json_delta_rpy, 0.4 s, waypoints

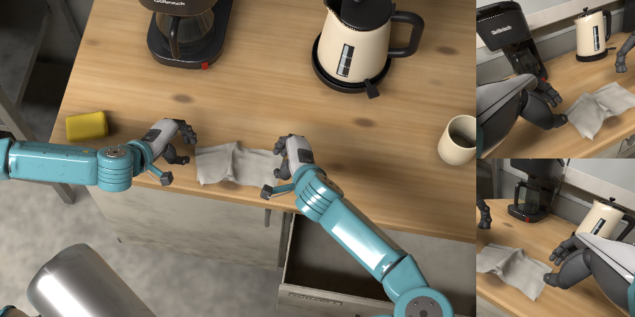R 561 -216 968, 11 37 -92, 99 1 12, 27, tips 15 26 124, 24 68 125, 7 68 125. L 554 -20 968, 11 -42 -90, -99 -1 -12, 25, tips 15 -27 124, 24 -67 126, 7 -67 125. Camera -5 -269 2344, 37 9 -92, 19 -98 -2

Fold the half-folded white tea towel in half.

{"right": {"position": {"x": -1.4, "y": 12.6, "z": -28.1}, "rotation": {"roll": 2.1, "pitch": -0.2, "yaw": 0.0}, "thumb": {"thumb_x": -0.2, "thumb_y": -0.4, "thumb_z": 0.1}, "index": {"index_x": 0.0, "index_y": 0.2, "index_z": -0.2}, "middle": {"middle_x": -0.2, "middle_y": -0.2, "middle_z": 0.5}}, "left": {"position": {"x": -3.0, "y": -28.0, "z": -26.2}, "rotation": {"roll": 0.0, "pitch": 0.1, "yaw": 10.2}, "thumb": {"thumb_x": -0.4, "thumb_y": 0.6, "thumb_z": -0.3}, "index": {"index_x": -0.3, "index_y": -0.7, "index_z": -0.2}, "middle": {"middle_x": 0.0, "middle_y": 0.2, "middle_z": -0.1}}}
